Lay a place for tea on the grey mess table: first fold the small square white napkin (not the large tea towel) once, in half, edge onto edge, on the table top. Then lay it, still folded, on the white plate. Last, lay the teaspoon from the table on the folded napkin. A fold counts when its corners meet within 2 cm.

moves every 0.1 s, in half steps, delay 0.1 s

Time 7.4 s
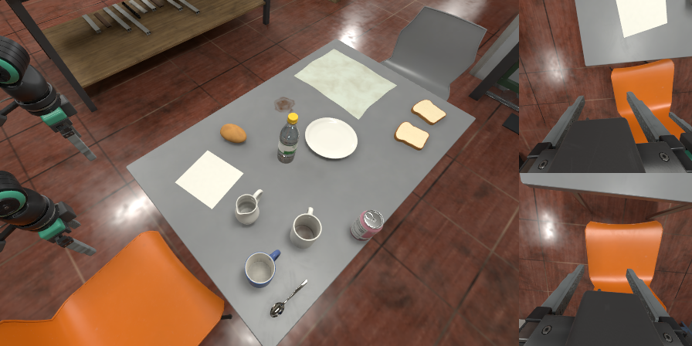C560 R388658295500600500567500426080e359554264 L385633348500600500567500426080e342529341

hold
L502500502500502500500
L509500505504510497500
L521498509509524491500e491512493
L538494515516542486500e482520488
L557488523524560481500e474528485
L574476528533576475500e465536480
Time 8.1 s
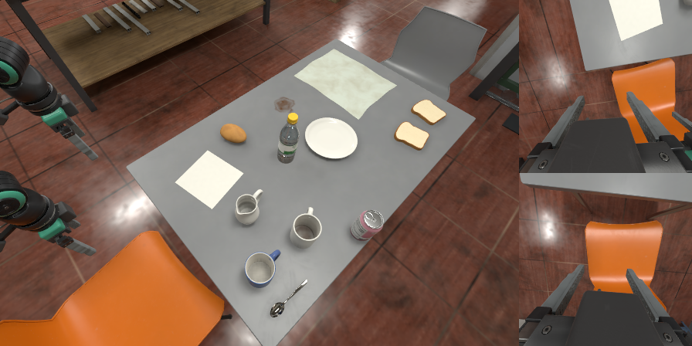C560 R388658295500600500567500426080e359554264 L388633349504600503559501419080e341530340

L585464529543590472500
L591446530553600471500
L592428526561604472500
L588410523569602475500
L579396518575598476500
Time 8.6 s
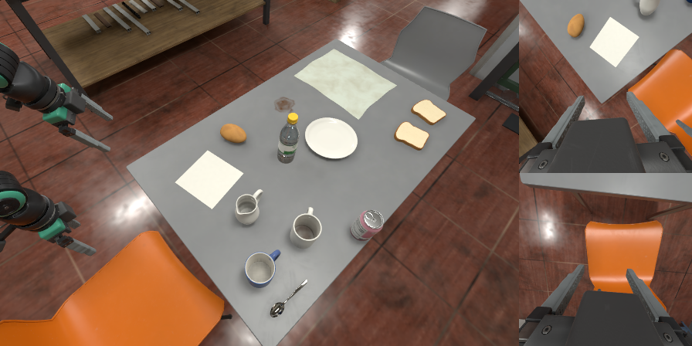C560 R388658295500600500567500426080e359554264 L403625355528593521506521402080e333538336

L566386513578590479500
L554384509576578482500
L539388505571564485500
L526402501561550488500
L516420500547538492500
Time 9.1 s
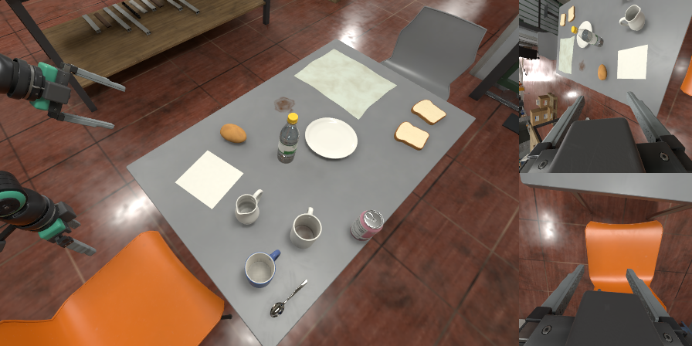C560 R388658295500600500567500426080e359554264 L416605357558573538461565435080e321546333

L510446501531524494500
L506470499
hold
L502496500504502499500
hold
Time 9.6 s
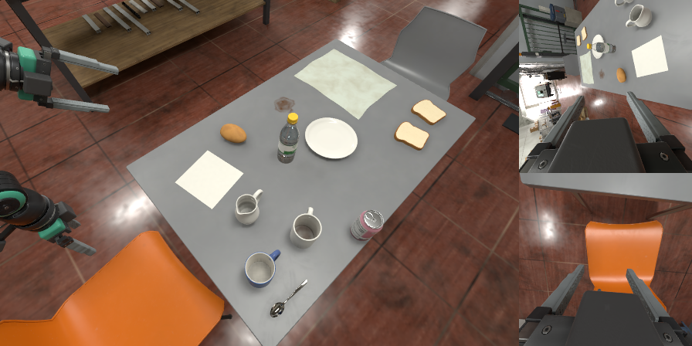C560 R388658295500600500567500426080e359554264 L418594357567561541454578458080e317548332

hold
hold
R533480536511476492460 L500500500500500500460
R564458574524450483460 L500500500500500500460
R595434604531428472460 L500498500500500500460
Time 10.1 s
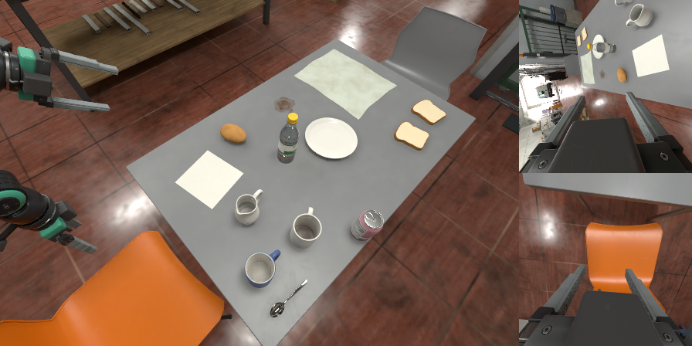C560 R390657297501600502571501429069e359554264 L418594357567561542454579459070e317548332

R604422611531420464468 L500498500500500500467
R607410609531418458500
R607402605528418452500
R608392597523420446500
R605384591518420441500
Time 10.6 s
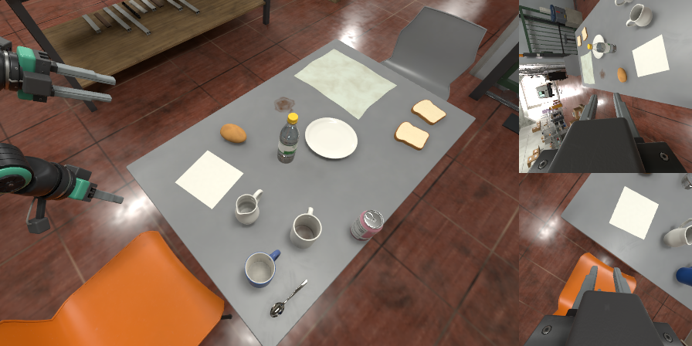C560 R410641318518594528596490474030e360554265 L418594357567561542454579459030e317548332

R604376583516424437500
R601370575511426432500 L500500500500498498500
R596362568508430426500
R593356560504432423500
R588348553499436419500
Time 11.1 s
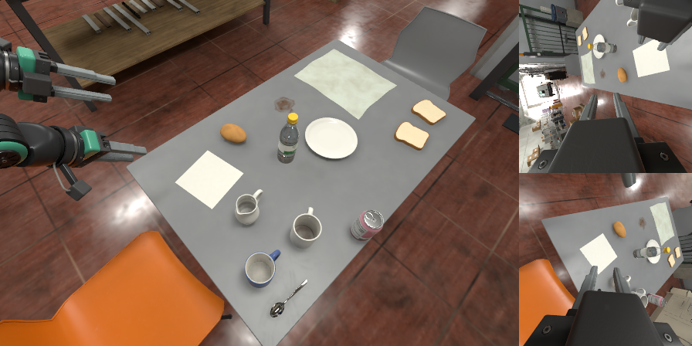C560 R429617334536579550584449519030e362553265 L418594357567561542455579459030e316548332

R580352544497442420500
R556388529498460438500
R530436516
R513474506500490484500
hold
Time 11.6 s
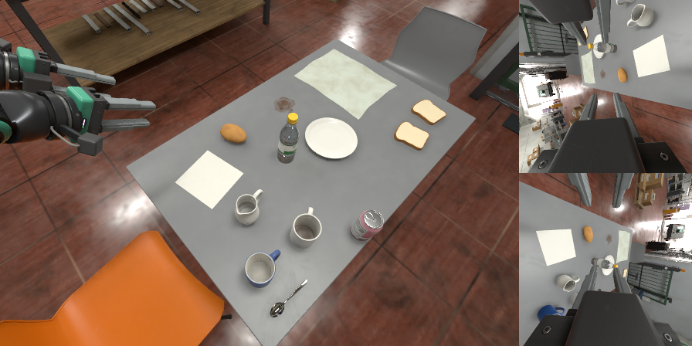C560 R442594341549562562547422541030e363553266 L418594357568561542455579459030e316548332

hold
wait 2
B501499500
B507493500
L500500500 B516482500
B525471500
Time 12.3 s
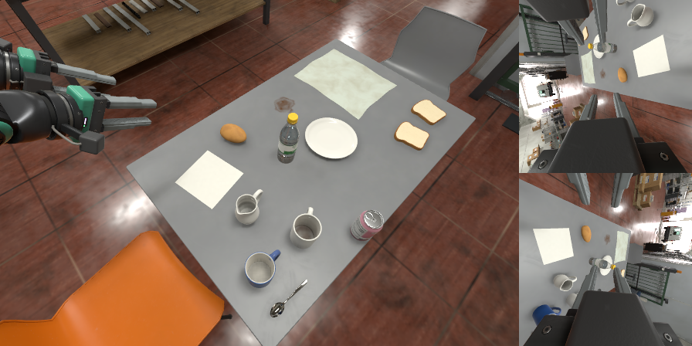C560 R444594341549561563546421541030e367553265 L420594357567561542455579459030e320548331

B529467500
B525472500
B514485500
L496502501
hold
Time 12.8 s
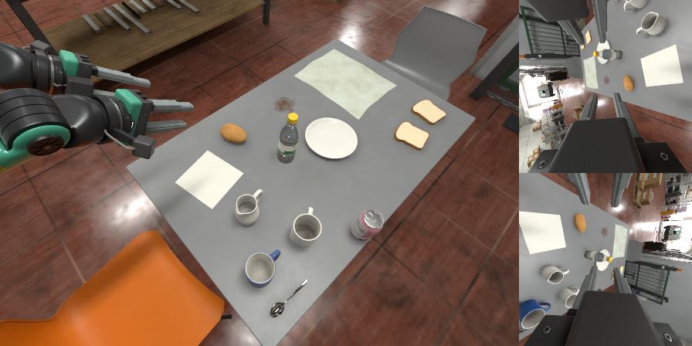C560 R461593339549561563546421541030e382553264 L438593355568560542455579459030e335548329

hold
hold
hold
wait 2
R500506500 L500506500
R500512500e500512500 L500512500e500512500
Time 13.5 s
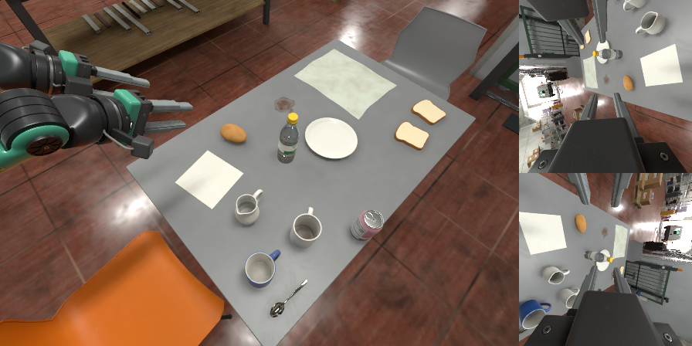C560 R460594339549561563546421541030e382553264 L437594355567561542455579459030e335548330

R500522500e500524500 L500522500e500524500
R500532500e500536500 L500534500e500536500
R500542500e500546500 L500544500e500546500
R500554500e500552500 L500554500e500552500
R500562500e500556500 L500562500e500556500
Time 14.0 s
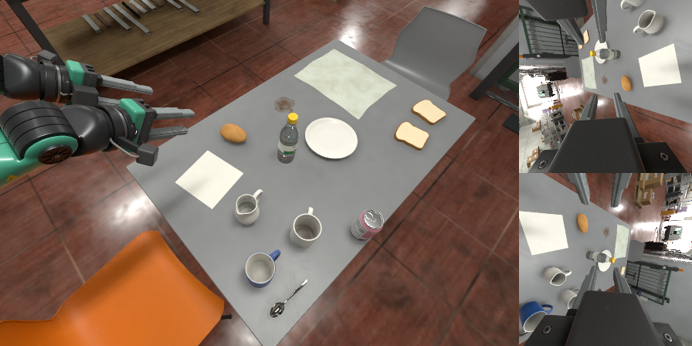C560 R460599339549561563546421541030e382557264 L437599355567561542455579459030e335552330

R500568500e500558500 L500568500e502556500
R500568500e500558500 L500566500e502556500
R500562500e500558500 L500562500e500558500
R500558500e500558500 L500558500e500558500
R500558500e500558500 L500558500e500558500
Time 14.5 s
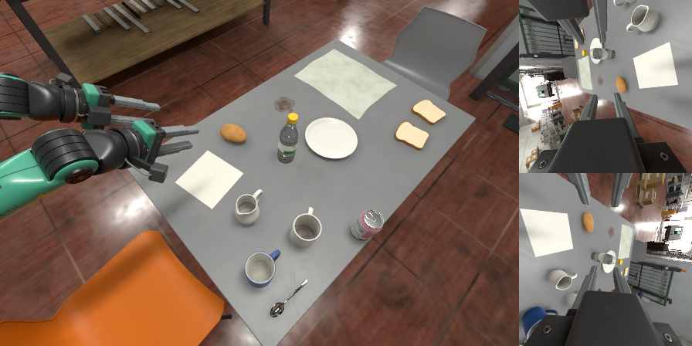C560 R460612339549561563546421541030e382568264 L437612355568560542455579459030e335563330

R500558500e500558500 L500558500e500558500
R500558500e500558500 L500556500e500558500
R500558500e500558500 L500558500e500558500
R500556500e500558500 L500556500e500558500
R500558500e500558500 L500560500e500558500
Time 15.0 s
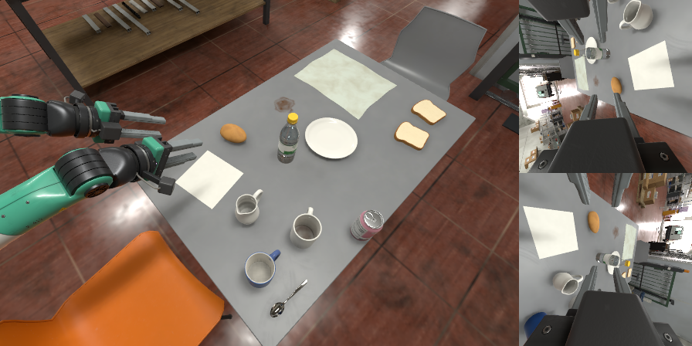C560 R460623339549561563546421541030e382580264 L437623355568561542455579459030e335575330

R500558500e500558500 L500558500e500558500
R500558500e500558500 L500558500e500558500
R500560500e500558500 L500558500e500558500
R500558500e500558500 L500558500e500558500
R500556500e500558500 L500556500e500558500
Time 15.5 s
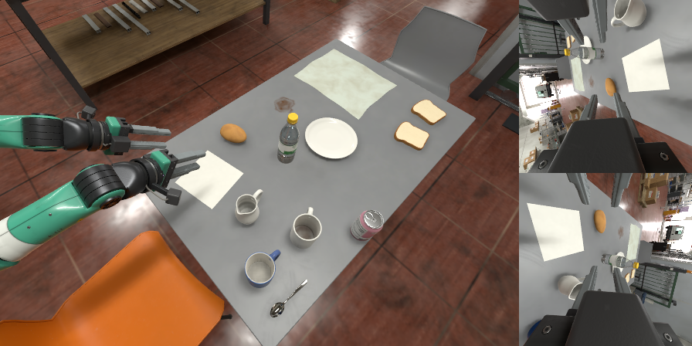C560 R460635339549561563546421541030e382591264 L437634355568561542455579459030e335586330

R500558500e500558500 L500558500e500558500
R500558500e500558500 L500558500e500558500
R500560500e500558500 L500560500e500558500
R500556500e500558500 L500556500e500558500
R500556500e500558500 L500558500e500558500
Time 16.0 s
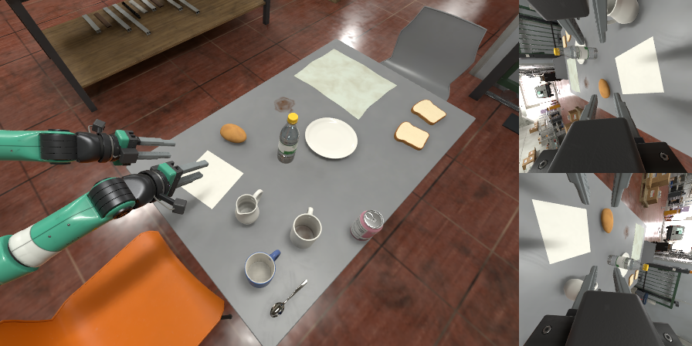C560 R460647339549561563546421541030e382604264 L437647355568561542455579459030e335599330

R500556500e500558500 L500558500e500558500
R500558500e500558500 L500558500e500558500
R500558500e500558500 L500556500e500558500
R500558500e500558500 L500556500e500558500
R500558500e500558500 L500558500e500558500
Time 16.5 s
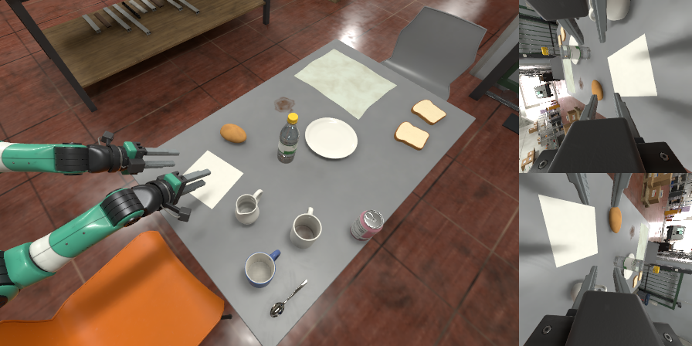C560 R460658339549561563546421541030e382616264 L437658355568561542455579459030e335611330

R500556500e500558500 L500556500e500558500
R500558500e500558500 L500558500e500558500
R500558500e500558500 L500558500e500558500
R500556500e500558500 L500556500e500558500
R500550500e500558500 L500550500e498558500
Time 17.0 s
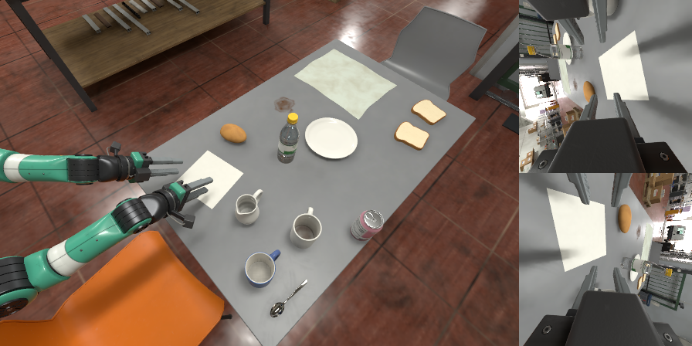C560 R460668339549561563546421541030e382625264 L437668355567561542455579459030e335620330

R500542500e500556500 L500542500e498556500
R500534500e500544500 L500534500e498544500
R500522500e500530500 L500524500e500530500
hold
hold
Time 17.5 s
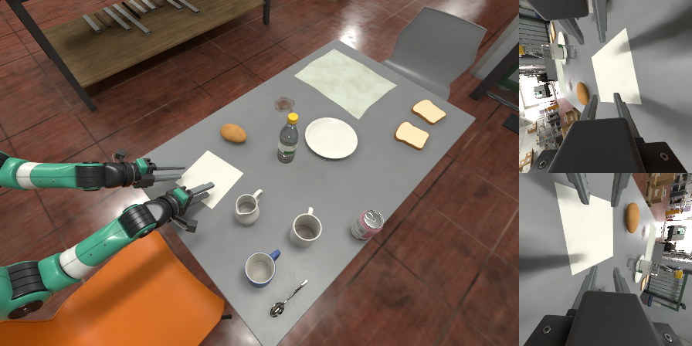C560 R460675339549561563546421541030e382634264 L437675355568561542455579459030e335629330

hold
hold
R501532506 L503530506
R504558512 L506556511500502502500
R504572516 L506570513
R506564513 L506564511
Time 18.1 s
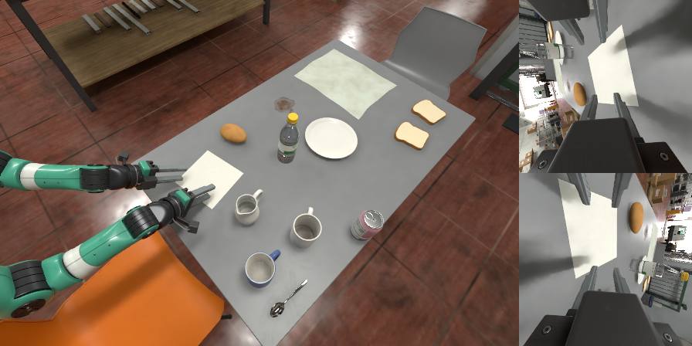C560 R460681340548561563546421541030e382635264 L437680356567561542454579459030e336630330

R505548507 L503550508
R502534502 L503534504
R502520500 L500520502
R500512500 L500512500
hold
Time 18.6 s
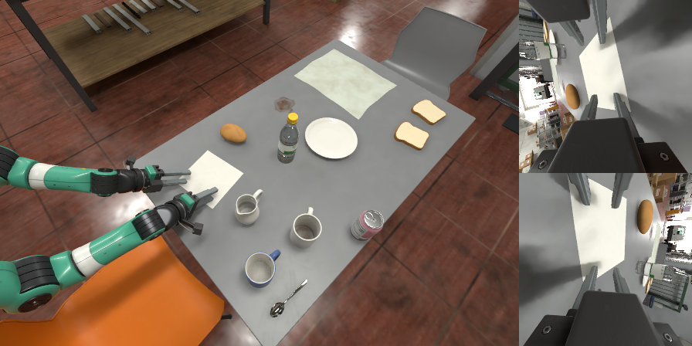C560 R462688342549560563545421541029e385634266 L438688358568561542454579459029e340628330

hold
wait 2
R486508498 L486508500
R471506496 L474504501
R457506496 L460504503
R443506498 L446504503
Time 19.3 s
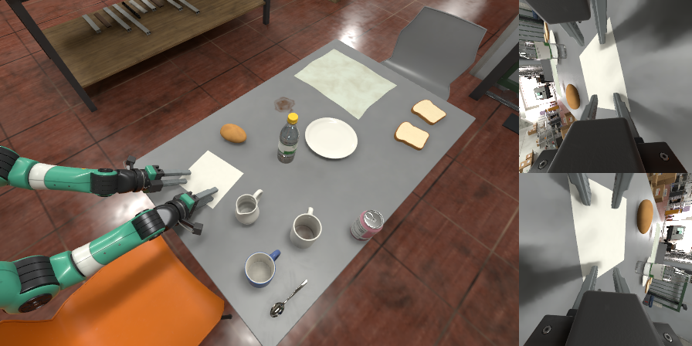C560 R461688342549560563545421540029e384635266 L438687358568560542454579460029e338628330

R437506498 L442504506
R435506499 L438504506
R429506497 L434504507
R423506498 L430504507
R419506499 L426504508
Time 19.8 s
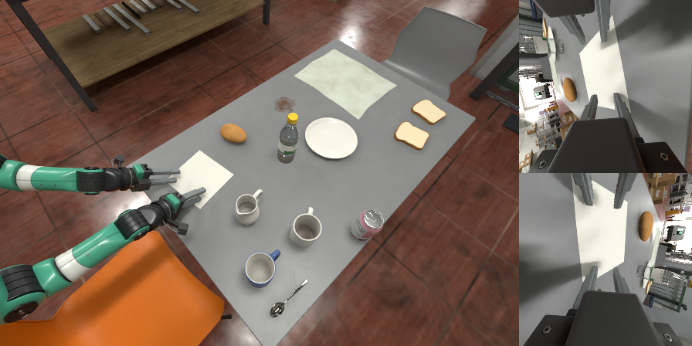C560 R450688341549560563545421541029e377636261 L428687359568561542454579459030e327633331

R417506499 L424504508
R415506499 L422504508
R415506499 L422504508
R417506499 L424504508
R419506499 L427504510
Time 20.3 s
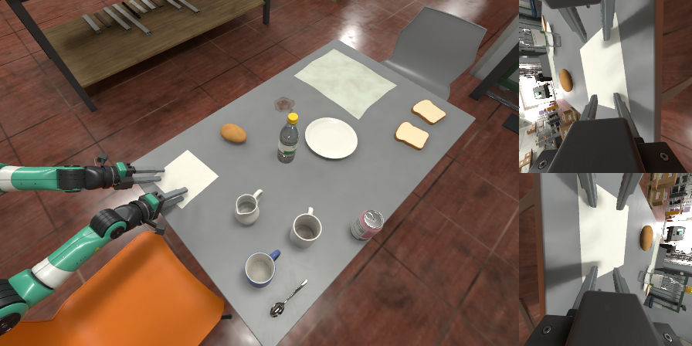C560 R436688342549560563545421541029e370636255 L415687360568561542454579459030e313636331

R423506500 L431504509
R427506500 L433504509
R431506499 L438504506
R437506498 L442504506
R443506498 L448504505
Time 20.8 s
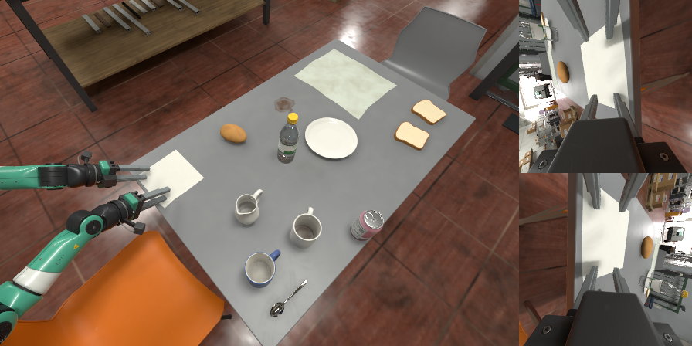C560 R420688342549560563545421541029e368636247 L401687362568561542454579459030e299636330

R453504498 L454502504
R467498498 L468496502
R479492495 L478490501
R483486480500500500500 L473484496500500500500
R481486464502500498500 L462484489502500498500
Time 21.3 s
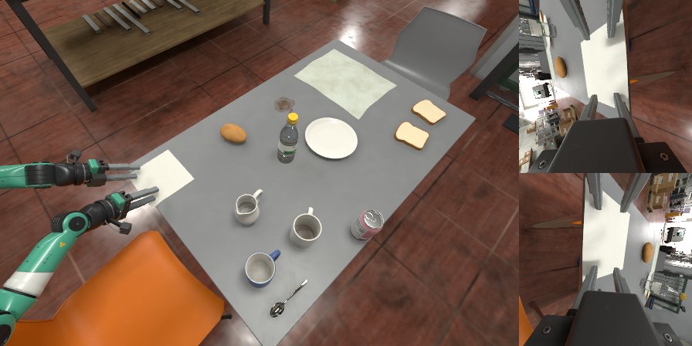C560 R413688342549561563546421541030e369636246 L394687363567561542454579459030e294636329

R471500445505500495500 L443500477505500493500
R461520437507500493500 L431520469507500493500
R469542450 L446544473505500493500
R480556470 L468558484
R492548489 L489548493
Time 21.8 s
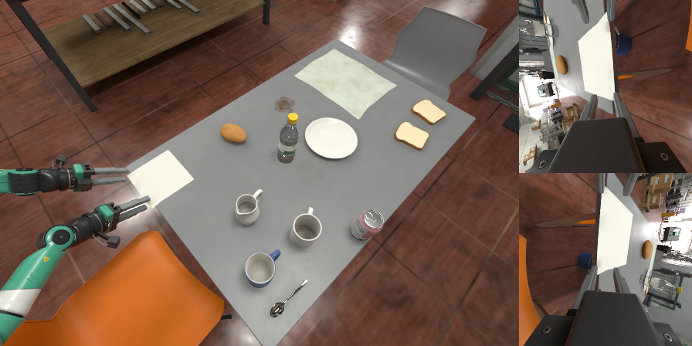C560 R408690332551557564543418538030e369633235 L384689358569557544457581461030e284633330

L498530498
hold
hold
R500502500
hold
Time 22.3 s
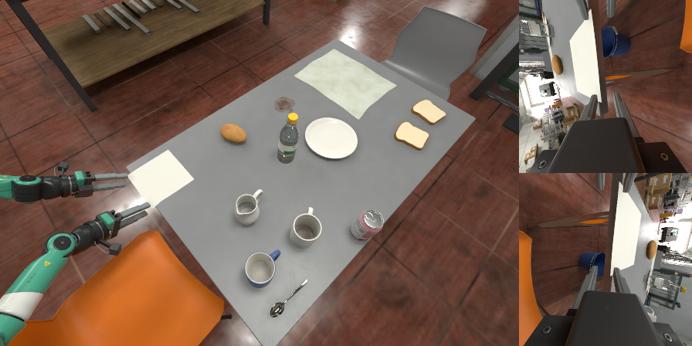C560 R407694331551557565543418538030e369634236 L383694358570557543457582462030e284634330

R502502502 L502502502
R513506510 L512504511
R525508521 L523508521
R532506528 L530506528
R530500528 L530500528
R523488519 L521488519
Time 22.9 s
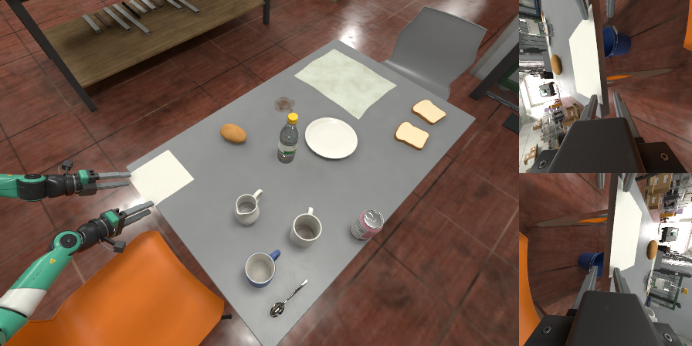C560 R410696334551557565543418538030e368634239 L386695360570557543457582462030e287634329

R512476511 L513476510
R504468503 L507468505
R502468502 L502468502
R502476502
hold
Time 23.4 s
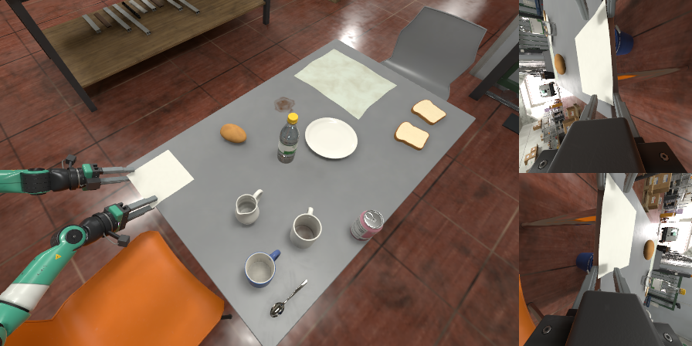C560 R412692336551557565543418538030e368635241 L389691363570557543457582461030e289635328

hold
R500498500 L500498500
hold
hold
R500500500500500500470 L500500500500500500470
hold
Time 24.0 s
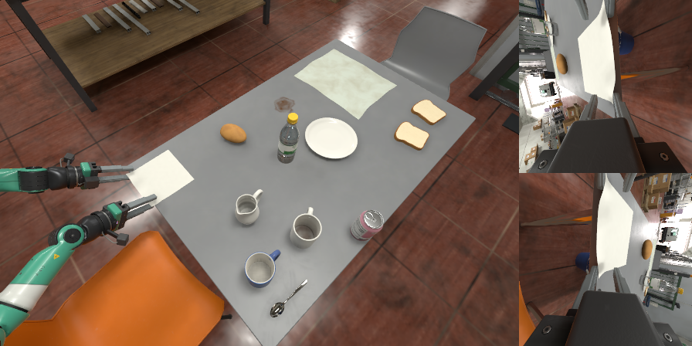C560 R413690336551557565543418538030e367635240 L389689363570557543457582462030e288634328

hold
hold
hold
hold
hold
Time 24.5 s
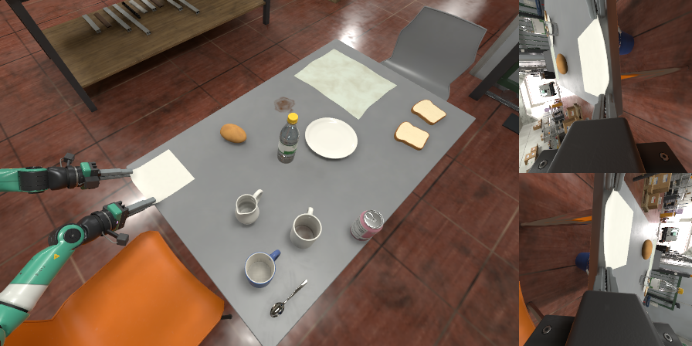C560 R413690336551557565543418538001e367635240 L389689363570557543457582462002e288634328

hold
R500474498 L500474500
R497446496500500498500 L498446498
R493414493501500496500 L493412495504500497500
R487392490505500493500 L488392489507500493500
R482380484512500486500 L482380484514500486500
R477376481519500479500 L477376481519500479500
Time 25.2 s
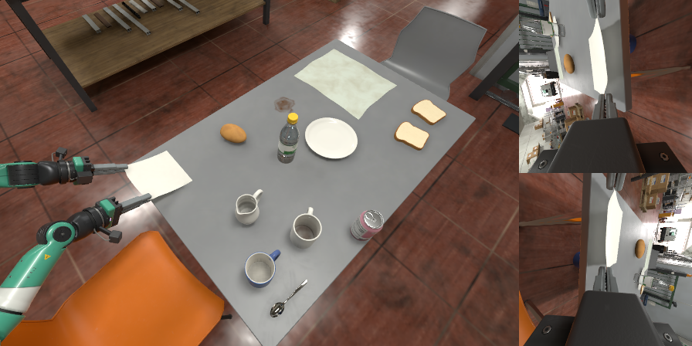C560 R412679335552556565542417538001e367634237 L388679362570556544458583463002e285634328

R477384477523500475500 L475382479521500475500
R475396477523500475500 L475394477521500475500
R477418479519500479500 L479416481517500478500
R482438484514500484500 L482438484514500482500
R489462491 L488462489
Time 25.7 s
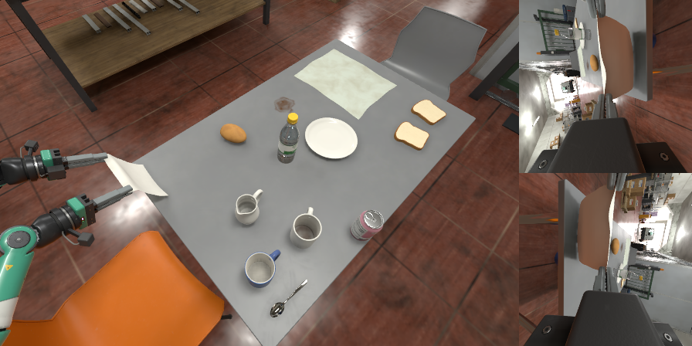C560 R407658331558540571530409527001e372630227 L383657358577540550469591473002e275630334

R496480497505500495500
hold
hold
hold
R500502500 L502502502
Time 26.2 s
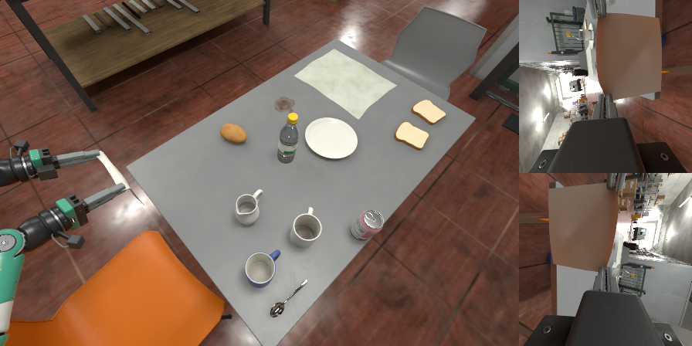C560 R406653330559535573526406524001e375629225 L382653357579535551474594476002e274629337

R505514505498500502500 L507516505499500504500
R514530512495500507500 L514532512495500507500
R530546526489500510500 L529546524491500511500
R546554540488500514500 L544556541488500514500
R562564556486500516500 L562564556486500516500
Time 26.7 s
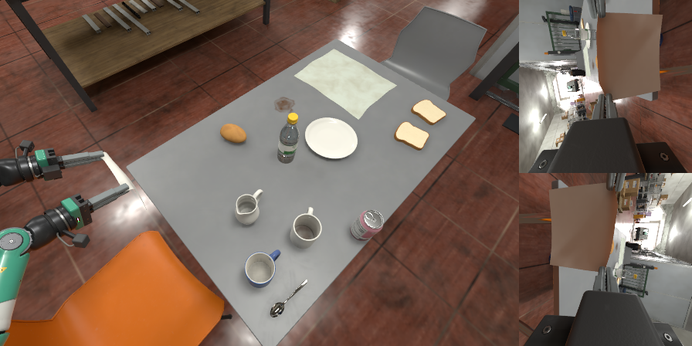C560 R407657331558538572529408526001e372630227 L383657358578538550471592475002e275630334

R575570567484500518500 L574572569484500518500
R585580575482500519500 L583580576482500519500
R589584579483500520500 L587584579482500519500
R587582577486500516500 L587582577486500516500
R582574572 L582574574
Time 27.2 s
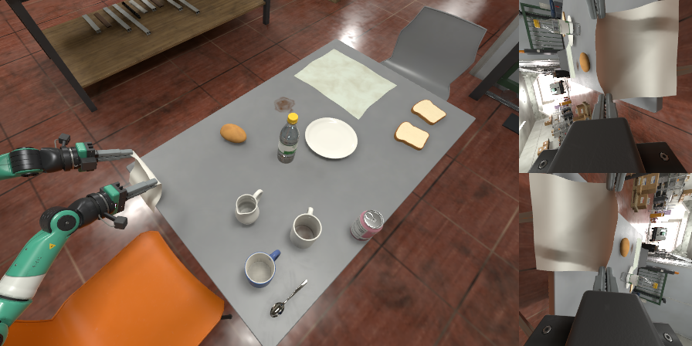C560 R421671344554552567539415535001e368635246 L397671371572552546461585465002e294635328

R573558565 L573558567495500507500
R564542556 L562542558
R553526547 L553526547
R541514537 L541514537
R527506523 L527506525
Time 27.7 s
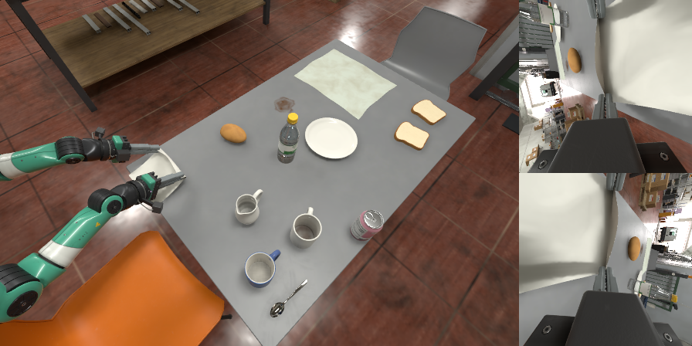C560 R436682357551556565542418538001e375636264 L412682383570557544457582462002e313636334

hold
hold
hold
hold
hold
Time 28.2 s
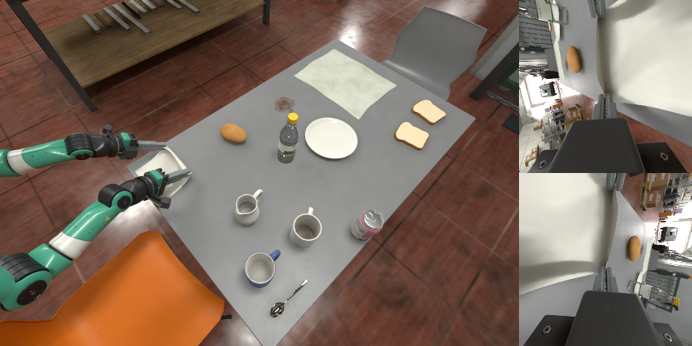C560 R439683360551557565542418538001e378635268 L415683387570557544457582462002e317635336

hold
hold
R489498491 L488498489
R477498479 L475498477
R459500463 L457500461
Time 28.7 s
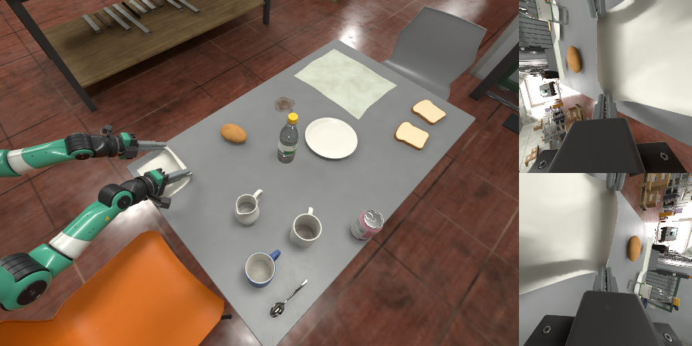C560 R439683359551557565542418538001e377635266 L414682386570557544457582462002e316635335

R445504451 L445504451
R436510444 L438510444
R434516440 L434514442
R436520442 L436520442
R441522447 L441522447
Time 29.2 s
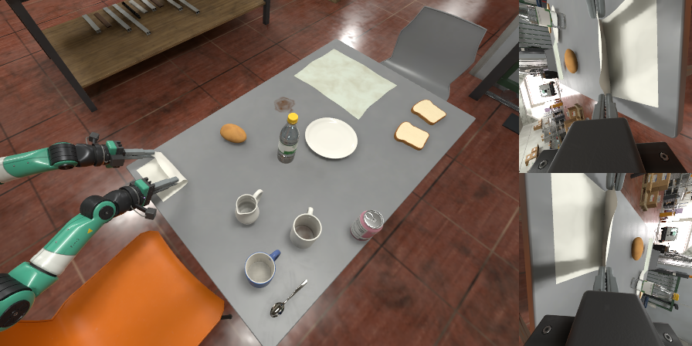C560 R429684351551557564543418538001e372636257 L405684378569557544457582462002e305636331

R454520460 L454520458
R466516470 L468516470
hold
L491504493
hold
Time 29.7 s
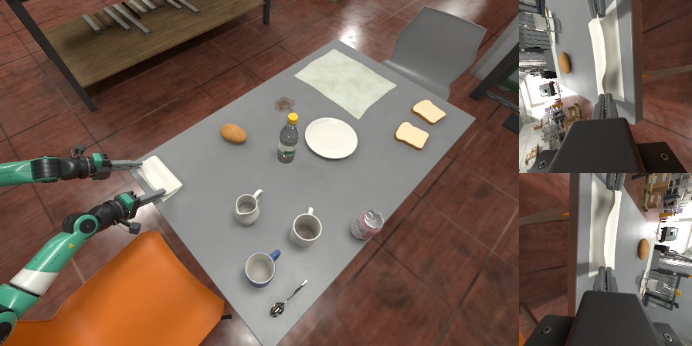C560 R420687343551557565543418538001e368636248 L396687370569557544457582462002e296636328

hold
hold
R500500500500500500529 L500500500500500500528
hold
R500498500 L500498500
R498498498 L498498498
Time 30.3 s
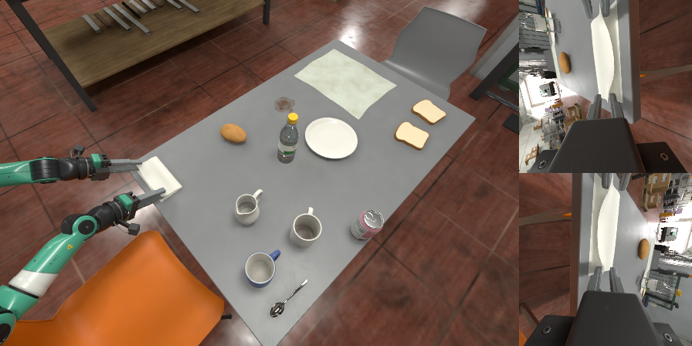C560 R420688342551557565542418538022e368636247 L396687369570557544457582462022e295636328

R488496489 L488496489
R475496479 L477496479
R466494470 L468494470
R465492468 L464492469
R474494475 L475492477
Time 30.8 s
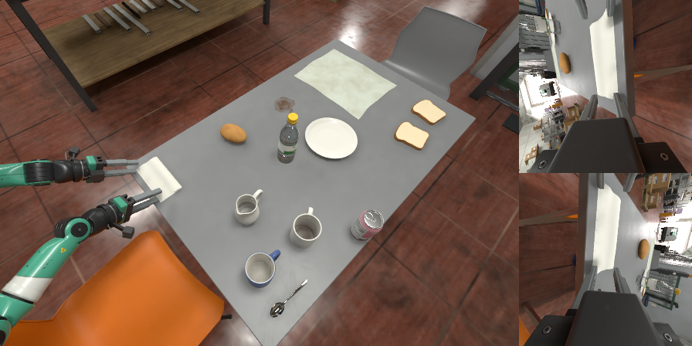C560 R416687339551557564542418538030e367635242 L391686365569557544457582462030e291635328

hold
R495498495 L496498497
hold
hold
hold
hold
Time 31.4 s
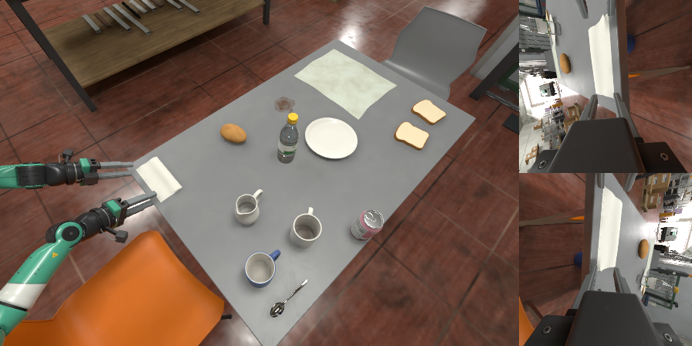C560 R414686337551557565542418538030e367634240 L390686364570557544457582462030e288634328

R519496540497500504500 L541496517497500504500
R538494574493500509500 L577494532493500507500
R547498580493500509500 L586500539493500507500
R540508559 L565508534
R520518528 L528518516
R505520507 L506520503
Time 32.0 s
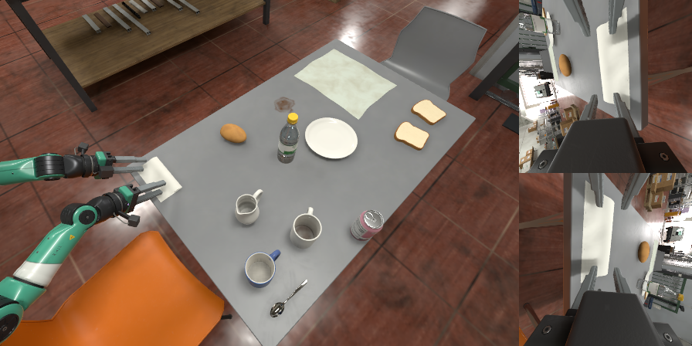C560 R420686347549560563545421541030e370636252 L401685369568560542455579459030e300636329

R496512499 L497512496
R489506491 L491506491
R479506481 L480504483
R472506473 L471504476
R470506470 L466504472
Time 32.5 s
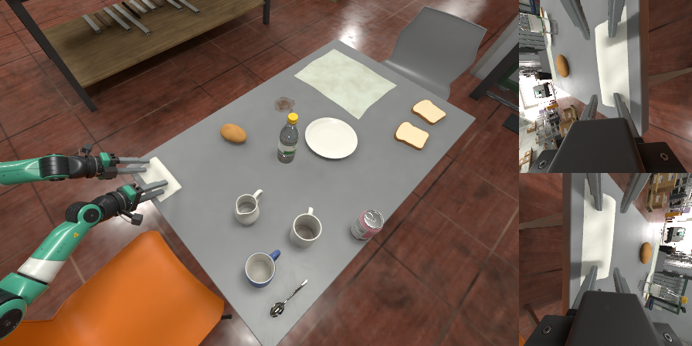C560 R420688348549560563546421541030e370636252 L401687369568561542454579459029e301636329

R468506470 L466504470
R470506472 L468504472
R474504475 L473502475
R481500480 L480496483
R488492483 L484490488
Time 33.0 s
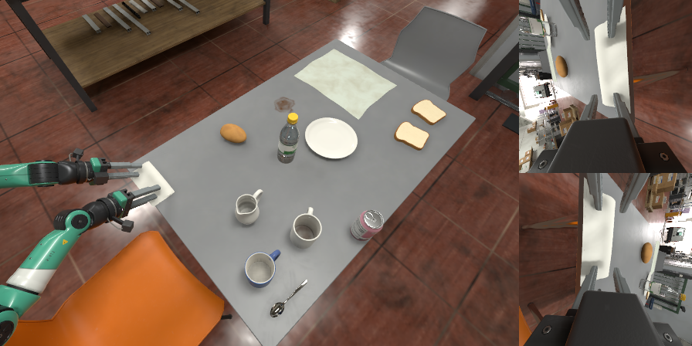C560 R414688343549560563545421541030e369636247 L395687364568560542454579459029e295636329

R487488476500500500500 L477484491500500500500
R483486464502500498500 L464484489502500498500
R471500447505500495500 L445500479505500495500
R464518438507500493500 L434520471507500493500
R469542450505500493500 L446544473
